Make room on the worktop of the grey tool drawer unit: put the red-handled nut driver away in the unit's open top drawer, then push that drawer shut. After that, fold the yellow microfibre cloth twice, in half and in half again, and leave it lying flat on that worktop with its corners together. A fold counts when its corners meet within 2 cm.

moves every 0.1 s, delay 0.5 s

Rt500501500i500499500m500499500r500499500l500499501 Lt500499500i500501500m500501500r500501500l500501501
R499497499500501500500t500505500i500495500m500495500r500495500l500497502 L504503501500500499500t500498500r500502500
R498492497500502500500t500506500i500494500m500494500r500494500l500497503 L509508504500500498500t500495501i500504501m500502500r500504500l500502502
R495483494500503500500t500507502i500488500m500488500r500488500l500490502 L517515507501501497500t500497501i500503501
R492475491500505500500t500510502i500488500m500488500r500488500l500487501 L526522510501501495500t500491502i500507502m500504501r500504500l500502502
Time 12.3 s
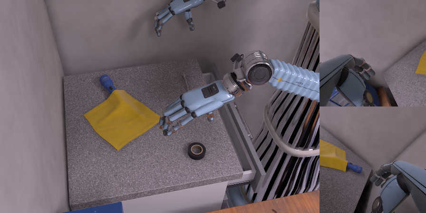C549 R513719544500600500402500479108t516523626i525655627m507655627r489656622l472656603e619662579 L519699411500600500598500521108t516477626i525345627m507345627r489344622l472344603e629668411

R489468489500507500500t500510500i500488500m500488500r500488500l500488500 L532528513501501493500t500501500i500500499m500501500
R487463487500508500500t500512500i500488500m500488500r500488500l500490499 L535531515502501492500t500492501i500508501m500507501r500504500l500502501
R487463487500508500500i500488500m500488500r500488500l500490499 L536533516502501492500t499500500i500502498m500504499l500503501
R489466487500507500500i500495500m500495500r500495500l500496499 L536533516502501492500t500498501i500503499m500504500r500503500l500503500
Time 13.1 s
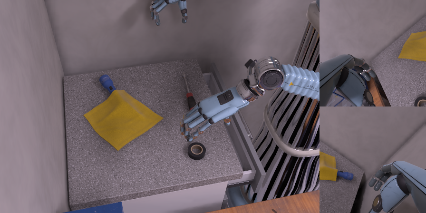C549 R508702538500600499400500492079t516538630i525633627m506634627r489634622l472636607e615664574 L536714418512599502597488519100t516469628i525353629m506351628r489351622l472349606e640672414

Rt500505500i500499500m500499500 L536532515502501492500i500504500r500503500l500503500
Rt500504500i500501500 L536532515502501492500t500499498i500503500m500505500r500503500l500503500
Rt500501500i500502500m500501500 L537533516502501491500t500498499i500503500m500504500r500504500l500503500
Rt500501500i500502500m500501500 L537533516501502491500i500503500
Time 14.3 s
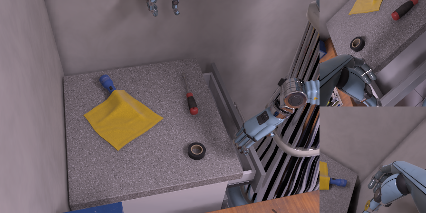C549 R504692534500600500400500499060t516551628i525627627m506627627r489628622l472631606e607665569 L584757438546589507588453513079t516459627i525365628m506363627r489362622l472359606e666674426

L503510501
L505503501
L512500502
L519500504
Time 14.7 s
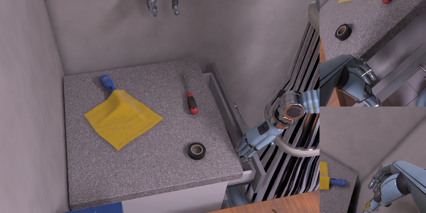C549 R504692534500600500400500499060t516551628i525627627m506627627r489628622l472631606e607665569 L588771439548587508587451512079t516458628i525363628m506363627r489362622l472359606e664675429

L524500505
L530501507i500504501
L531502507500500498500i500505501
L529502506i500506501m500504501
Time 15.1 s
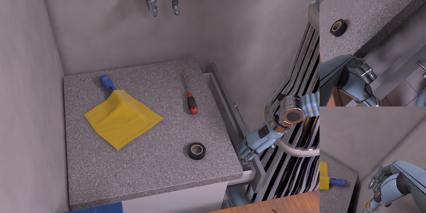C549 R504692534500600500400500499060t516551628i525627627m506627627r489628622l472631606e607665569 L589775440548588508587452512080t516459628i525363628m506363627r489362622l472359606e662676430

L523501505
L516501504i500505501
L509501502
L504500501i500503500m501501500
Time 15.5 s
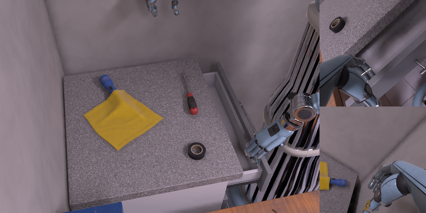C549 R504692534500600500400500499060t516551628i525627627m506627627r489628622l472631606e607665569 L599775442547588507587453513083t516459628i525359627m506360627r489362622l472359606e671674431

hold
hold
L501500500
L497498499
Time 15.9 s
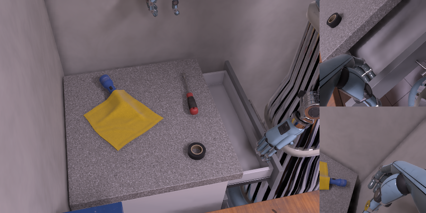C549 R504692534500600500400500499060t516551628i525627627m506627627r489628622l472631606e607665569 L607775444548588507587452513079t516459628i525363628m506363627r489362622l472359606e678673433

L491495498
L482487496m499499500e492502491
L475478494i500498500e490502489
L470471495500500501500e489502492
L467468498500500502500e487502495
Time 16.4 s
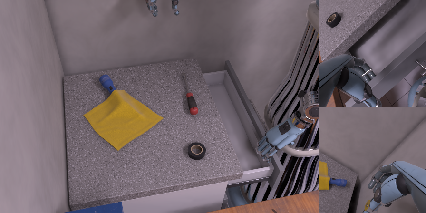C549 R504692534500600500400500499060t516551628i525627627m506627627r489628622l472631606e607665569 L607775444548587507587451513079t516459628i525363627m507364627r489362622l472359606e678672433

L462470502499500504500i500499500e483504498
L459474506499500505500i500499500e478505500
L456477509499500506500e473504495
L455477512499500507500r500502500l500502500e471504496
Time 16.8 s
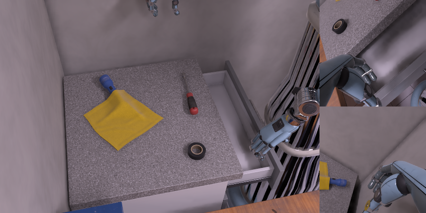C549 R504692534500600500400500499060t516551628i525627627m506627627r489628622l472631606e607665569 L599768442548587508587451513079t516459628i525365627m506363627r489362622l472359606e675673430

L459476515499500507500t500498500i500502500m500501500e473503497
L463473519499500507500m500502500r500502500l500502500e475501496
L469468523499500507500t500497500i500503500e477500494
L474465526499500507500m500502500r500502500l500502500e480500498
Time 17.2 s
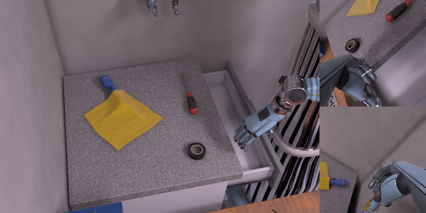C549 R504692534500600500400500499060t516551628i525627627m506627627r489628622l472631606e607665569 L582756443542590507589457513079t516459628i525363627m506363627r489362622l472359606e668675429

L477464527499500507500t500497500i500503500e479499498
L477463527500500507500t500499500i501500500m501500500r500502500l500502500e474498496
L476463527500500507500t500497500i500502500m500501500e469496494
L476464528499501506500t500499500i500501500m501500500r500502500l500502500e465495496
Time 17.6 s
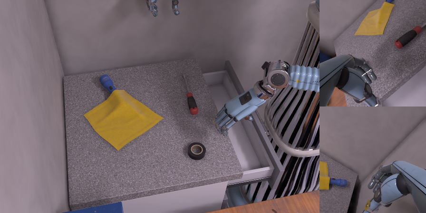C549 R504692534500600500400500499060t516551628i525627627m506627627r489628622l472631606e607665569 L564745451533594505593467514077t516457628i525365627m506364627r489364622l473361607e655676428

L476464528499501506500t500498500i500502500m500501500e461492498
L477463528499500506500i500502500m500503500r500502500e461491501
L477463528499500507500t500497500m500501500l500501499e466492510
L477464528499500507500t500499500m500503500r500502500e472494518
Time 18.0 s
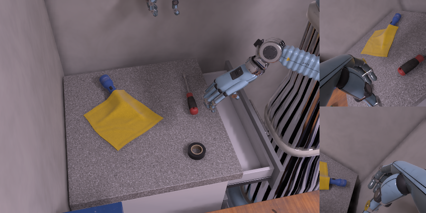C549 R504692534500600500400500499060t516551628i525627627m506627627r489628622l472631606e607665569 L553729462522597504596478515072t516455628i525367627m507365627r489366622l473363607e646676426

L478466527500500506500
L479468524500501505500t500501500
L484476518499501504500
L490484512500500503500
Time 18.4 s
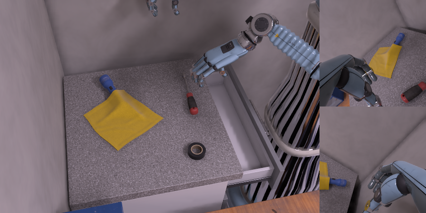C549 R504692534500600500400500499060t516551628i525627627m506627627r489628622l472631606e607665569 L542713475512599502598488515068t516453628i525369627m507367627r489368622l473365607e629672426

L496492505500500502500
hold
hold
hold
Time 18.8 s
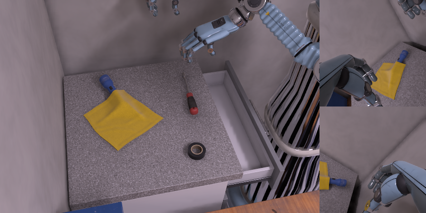C549 R504692534500600500400500500060t516551628i525627627m506627627r489628622l472631606e607665569 L532698486504600501599496515066t516452628i525369627m507369627r489369622l473366606e618670434

hold
R500502500 L500503500
R500507500e501509498 L500508500e499507500
R501513500e502517496 L501513500e499514500
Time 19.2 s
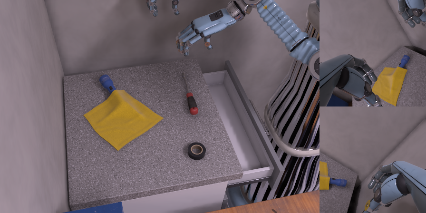C549 R504692534500600500400500499060t516551628i525627627m506627627r489628622l472631606e607665569 L530696488502600500599498515067t516452628i525369627m507369627r489369622l473366606e615668437

R501518500e502521497 L501517500e499519500
R500521500e502522497 L500521500e500520500
R500525500e503523496 L500526500e501521500
R500524500e502523496 L500525499e502521500
R500521499e501522498 L500521499e501521500
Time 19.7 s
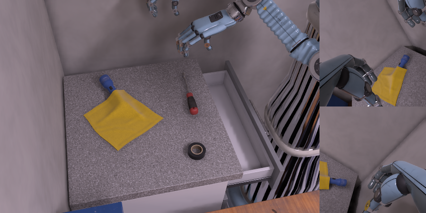C549 R504693534500600500400500499060t516551628i525627627m506627627r489628622l472631606e607666568 L530697488502600500599498515067t516452628i525369627m507369627r489369622l473366606e615669437

R500520499e501521499 L500519500e500521500
R500520500e501521498 L500520500e500520500
R500519500e501521498 L500519500e500520500
R501520500e501521499 L501520500e500520500
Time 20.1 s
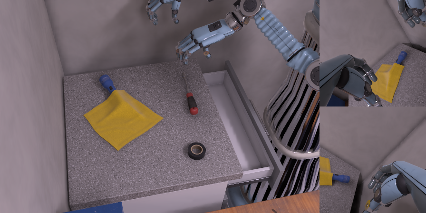C549 R504703534500600500400500499060t516551628i525627627m506627627r489628622l472631606e608676566 L530707488502600500599498515067t516452628i525369627m507369627r489369622l473366606e615678437

R501519500e501521499 L501519500e499520500
R500518500e500521499 L500518499e499520500
R500519500e500521499 L500519500e499520500
R500521499e501521499 L500521500e500521500
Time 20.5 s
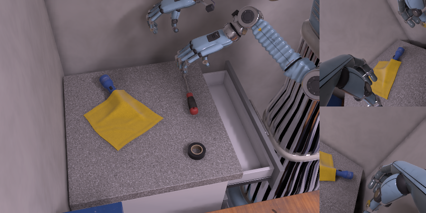C549 R504712534500600500400500499060t516551628i525627627m506627627r489628622l472631606e608685565 L530716488502600500599498515067t516452628i525369627m507369627r489369622l473366606e616687437

R500521499e501522498 L501521500e500521500
R501520500e501522498 L501520500e500521500
R501519500e500521499 L500519499e499521500
R500520500e500521499 L500520499e499521500
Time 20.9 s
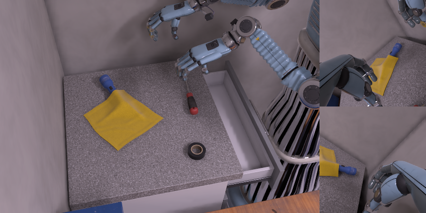C549 R504721534500600500400500500060t516551628i525627627m506627627r489628622l472631606e609694565 L530725488502600500599498515067t516452628i525369627m507369627r489369622l473366606e615696437

R500520500e500521499 L500520500e499521500
R500520500e500522498 L500520500e499521500
R500520500e501522498 L500520500e499521500
R500518500e500521498 L500518500e499521500
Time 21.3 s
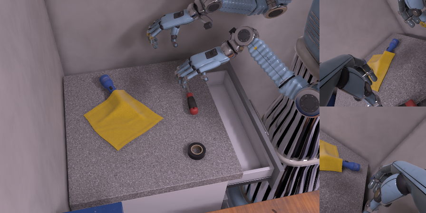C549 R504730534500600500400500499060t516551628i525627627m506627627r489628622l472631606e609704564 L530734488502600500599498515067t516452628i525369627m507369627r489369622l473366606e615705437

R500513500e498521499 L500513500e498520500
R500508499e499514499 L501508500e498513500
Re500506498
L500500500
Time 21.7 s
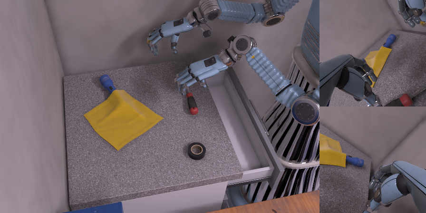C549 R504739534500600500400500499060t516551628i525627627m506627627r489628622l472631606e609713564 L530743488502600500599498515067t516452628i525369627m507369627r489369622l473366606e615714437

R501500500
hold
hold
L500504499r500503500l500503500
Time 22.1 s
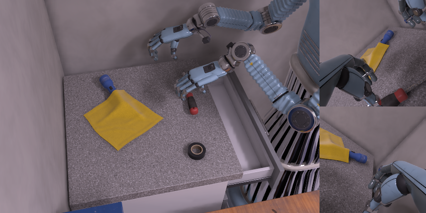C549 R504745534500600500400500499060t516551628i525627627m506627627r489628622l472631606e608722563 L530749488502600500599498515067t516452628i525369627m507369627r489369622l473366606e614722437

L500509499t500496500i500503500m500502500r500505500l500506500
L500515499t500495500i500505500m500505500
L500521499t500495500i500505500r500503500
L500523499500499500500t500498500i500501500m500501500
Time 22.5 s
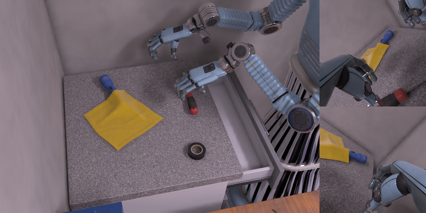C549 R504745534500600500400500499060t516551628i525627627m506627627r489628622l472631606e608722563 L530749488502600500599498515067t516452628i525369627m507369627r489369622l473366606e614722437

L501523499t500494500i500504500m500502500
L501517499t500499500i500501500m499500500
L500511499t500496500i500503500m500502500
L500505499t500502500i500499500
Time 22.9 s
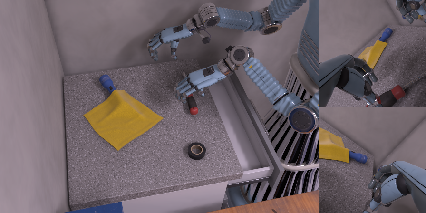C549 R504745534500600500400500499060t516551628i525627627m506627627r489628622l472631606e608722563 L530754488502600500599498515060t516449628i525373627m507372627r489374622l473372606e615723437

L501502500i500499500
Li500499500m500501500
L500500500t500496500i500505500m500505500r500505500l500506500
hold
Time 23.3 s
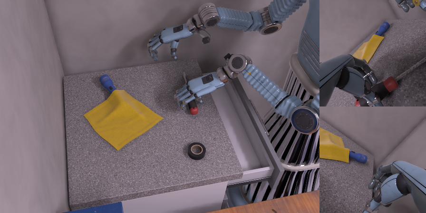C549 R504745534500600500400500499060t516551628i525627627m506627627r489628622l472631606e608722563 L530763487502600500599498515053t516445628i525376627m506374627r489374622l473372606e618724437

Li500505500m500505500r500505500l500506500
Lt500496499i500505500m500505500r500505500l500506500
Li500505500m500505500r500505500l500506500
Lt500496499i500505500m500505500r500505500l500506500
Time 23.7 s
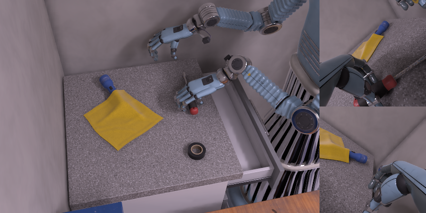C549 R504745534500600500400500499060t516551628i525627627m506627627r489628622l472631606e608722563 L530764487502600500599498515054t516446628i525375627m507375627r489374622l473372606e618724437

Lt500495499i500505500m500505500r500505500l500506500
Lt500495499i500505500m500505500r500505500l500506500
Lt500495500i500505500m500505500r500505500l500505501
Lt500501500i500501500m500500499r499500500l500505501
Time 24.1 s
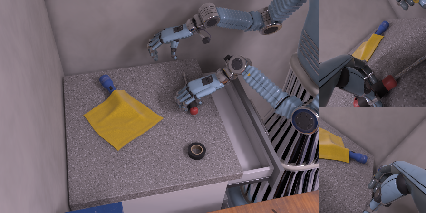C549 R504745534500600500400500499060t516551628i525627627m506627627r489628622l472631606e608722563 L530764487502600500599498515042t516441627i525382627m507382627r489381622l473381606e618724437

Lt500492499i499504499m500502499r500501500l500501500
Lt501483497i499509498m500505498r500502500
L501499500t501476495i499514497m500508498r500504500
L501494500i499514497
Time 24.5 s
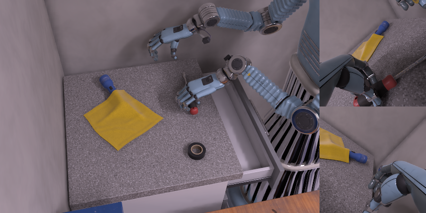C549 R504745534500600500400500499060t516551628i525627627m506627627r489628622l472631606e608722563 L530764487502600500599498515030t517435627i525388627m507388628r489387622l472388606e618724437

L502487500t501478494i498516496m499510498l500502500
L503478500
L503472501t501478495e494497498
L503475501i499517497
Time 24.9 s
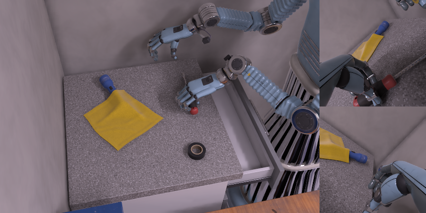C549 R504745534500600500400500499060t516551628i525627627m506627627r489628622l472631606e608722563 L530764487502600500599498515027t517432626i525389627m507388627r489387622l472390606e618724437

L502483500
L502491500
L501497500
hold
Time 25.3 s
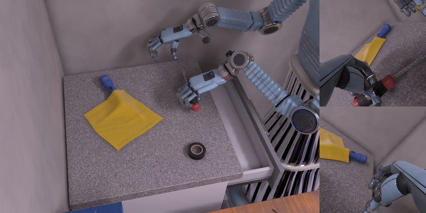C549 R504745534500600500400500499060t516551628i525627627m506627627r489628622l472631606e608722563 L531757487502600500599498515026t516431626i524389627m506388627r488387622l472392606e618724437

hold
L505499496501500499500
L512500490501499498500
L522501481501499497500
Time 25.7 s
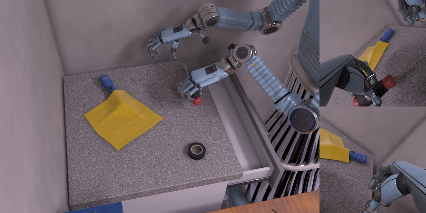C549 R504745534500600500400500499060t516551628i525627627m506627627r489628622l472631606e608722563 L532750488502600500599498515026t516431627i525389628m506388627r488387622l472392606e616723437

L530501474501499497500
L535502469501498496500e528506474
L538503467501498495500e530504472
L538503466501498495500e532503473
L539503466500498495500e534501474
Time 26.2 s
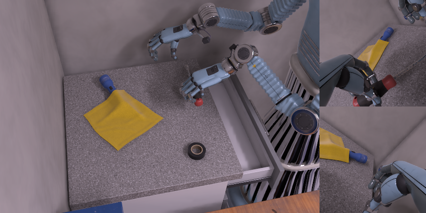C549 R504745534500600500400500499060t516551628i525627627m506627627r489628622l472631606e608722563 L534751486503600501599497516026t516431627i525389628m506388627r488387622l472392606e618724435

L540505470500498495500e536498476
L541509475501499496500e539496478
L541515482501499496500e542495481
L539521488e541494486
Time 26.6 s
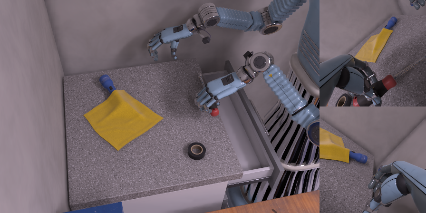C549 R504745534500600500400500499060t516551628i525627627m506627627r489628622l472631606e608722563 L549751473509600503598491518026t516431627i525389628m506388627r488387622l472392606e630726424

L532527493e536493490
L524533497500500499500e528494494
L513538499e518496498
L506541501e509498501
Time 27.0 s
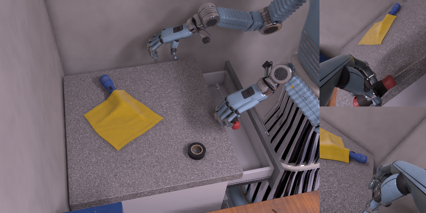C549 R504745534500600500400500499060t516551628i525627627m506627627r489628622l472631606e608722563 L566754460514599504597485520026t516431627i525389628m506388627r488387622l472392606e646726413

L502541501e504500504
L500540501e501502505
L498536500e498503506
L495531499e496503506
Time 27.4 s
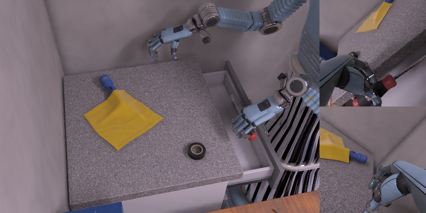C549 R504745534500600500400500499060t516551628i525627627m506627627r489628622l472631606e608722563 L580765456517599504596483521026t516431627i525389628m506388627r488387622l472392606e662723408

L494526498e494503505
L495521498e494503504
L496515499e495502504
L497509500t501484496i498513497m500507499e497501503
